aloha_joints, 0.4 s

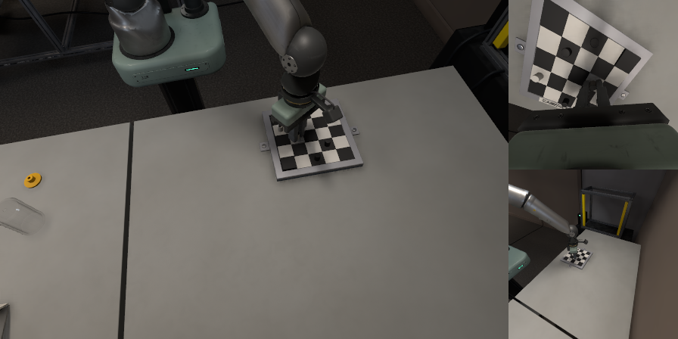R joints -41 37 -2 97 1 46 6, 462 346 880, 1 0 -100, 53 -85 1, 12. Torso joints 493. Camera 857 224 1447, -49 2 -87, 17 98 -8
[-0.716, 0.645, -0.035, 1.687, 0.019, 0.806, 0.111, 0.11, 0.493]

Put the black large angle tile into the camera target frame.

[-0.703, 0.651, -0.025, 1.654, 0.026, 0.867, 0.094, 0.00, 0.493]
